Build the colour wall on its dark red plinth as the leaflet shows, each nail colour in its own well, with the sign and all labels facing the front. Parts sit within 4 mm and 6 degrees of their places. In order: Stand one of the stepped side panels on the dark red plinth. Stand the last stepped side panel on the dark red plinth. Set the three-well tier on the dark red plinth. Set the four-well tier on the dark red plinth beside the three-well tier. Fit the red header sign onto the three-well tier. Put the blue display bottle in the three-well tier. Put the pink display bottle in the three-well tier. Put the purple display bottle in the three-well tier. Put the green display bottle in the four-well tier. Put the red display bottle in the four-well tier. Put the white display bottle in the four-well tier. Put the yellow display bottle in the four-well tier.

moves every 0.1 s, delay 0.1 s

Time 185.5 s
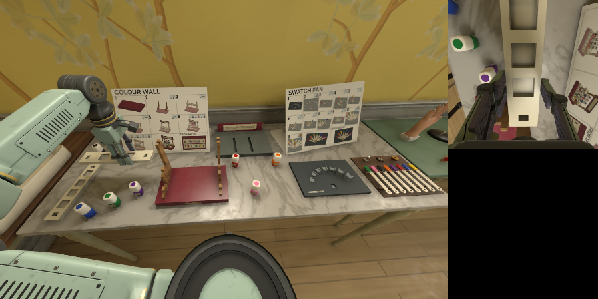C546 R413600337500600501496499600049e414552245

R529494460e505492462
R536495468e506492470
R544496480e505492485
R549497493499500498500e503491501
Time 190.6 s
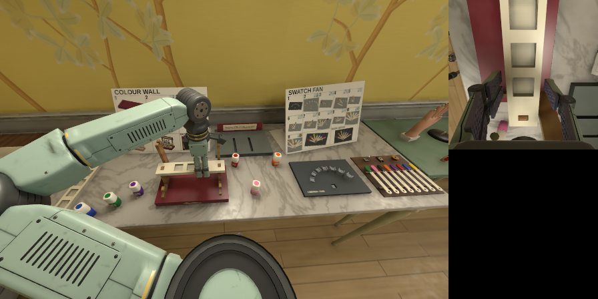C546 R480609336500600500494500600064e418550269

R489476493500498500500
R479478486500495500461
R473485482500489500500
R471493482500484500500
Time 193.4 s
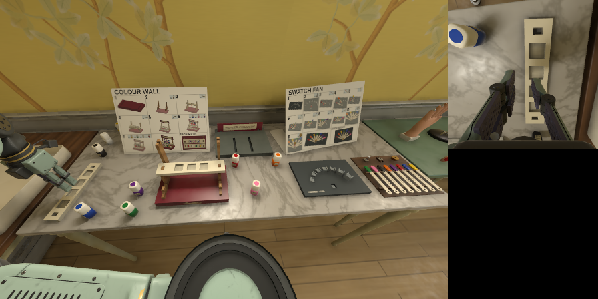C546 R357615320501600500400501504025e412562249

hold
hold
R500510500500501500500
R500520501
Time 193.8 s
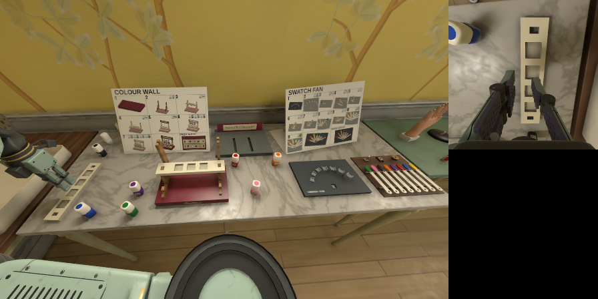C546 R356615320500600500400500502025e412562249

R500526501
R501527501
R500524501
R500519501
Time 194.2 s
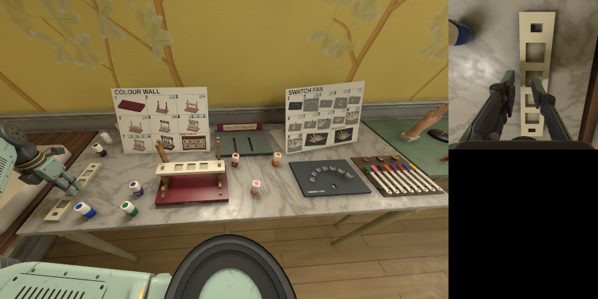C546 R356625320500600500400500503025e411567249

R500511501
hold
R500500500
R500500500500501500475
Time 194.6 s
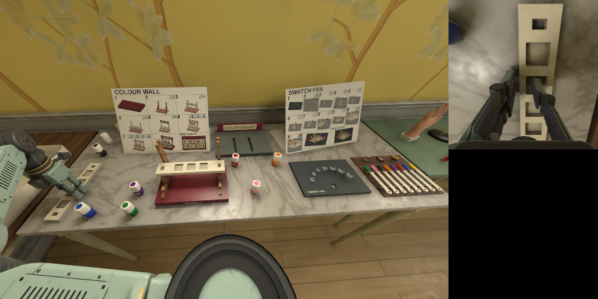C546 R356630321500600500400500503025e411570249

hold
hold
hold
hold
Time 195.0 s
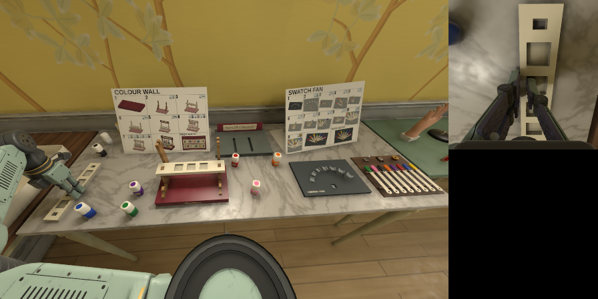C546 R356630321500600500400500504009e411570249

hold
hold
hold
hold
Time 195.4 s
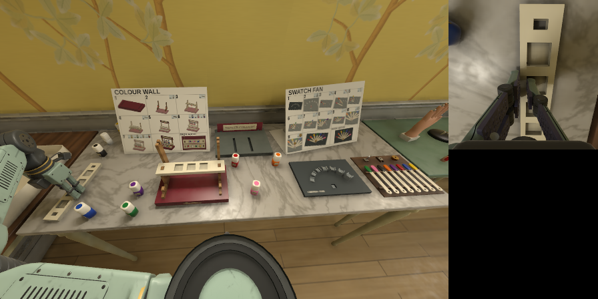C546 R356630321500600500400500504009e411570249

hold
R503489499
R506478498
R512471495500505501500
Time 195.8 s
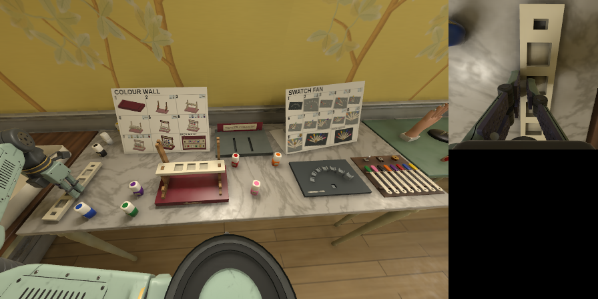C546 R358626320500600500400500504008e411567247

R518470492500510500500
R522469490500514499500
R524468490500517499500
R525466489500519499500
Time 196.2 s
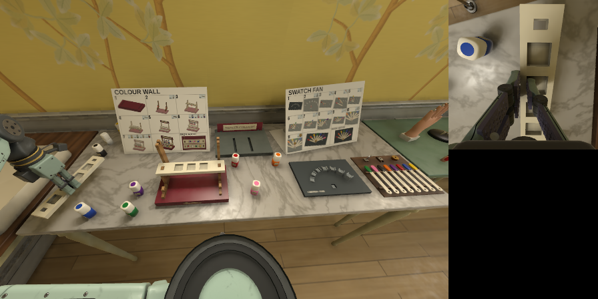C546 R366613316499600500403499524008e412560239

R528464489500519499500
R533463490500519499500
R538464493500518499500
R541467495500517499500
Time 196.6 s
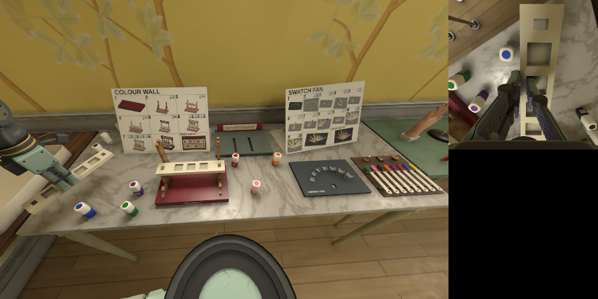C546 R381597312499600501414499550008e416552230

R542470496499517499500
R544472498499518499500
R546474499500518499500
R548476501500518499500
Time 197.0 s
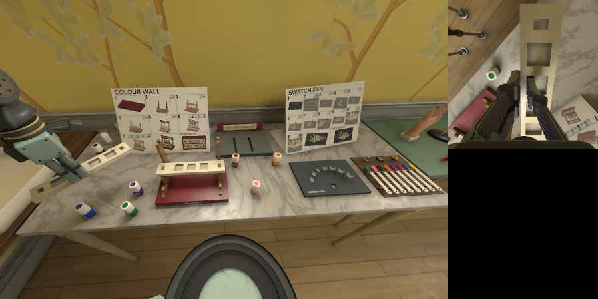C546 R397586311499600500428499569008e418547226

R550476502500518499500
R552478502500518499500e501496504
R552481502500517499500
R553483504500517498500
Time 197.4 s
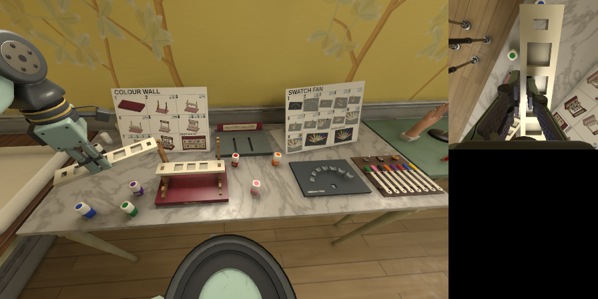C546 R420576312499600501449499586008e420544225

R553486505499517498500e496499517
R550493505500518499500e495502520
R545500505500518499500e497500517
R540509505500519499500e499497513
